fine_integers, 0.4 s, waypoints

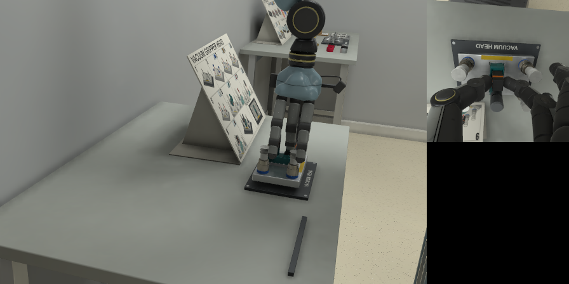R 304 87 97, -1 5 -100, -14 99 5, 15, tips 0 -21 174, 30 94 176, 0 18 177, -30 94 176. Base. Camera 49 1141 488, 37 -86 -35, -91 -41 5
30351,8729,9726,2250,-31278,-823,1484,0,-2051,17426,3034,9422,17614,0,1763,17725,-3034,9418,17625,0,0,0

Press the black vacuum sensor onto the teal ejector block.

30367,8756,10559,2246,-31283,-828,2376,0,-2734,17437,3034,9968,17317,0,2375,17707,-3034,9959,17329,2,3,0
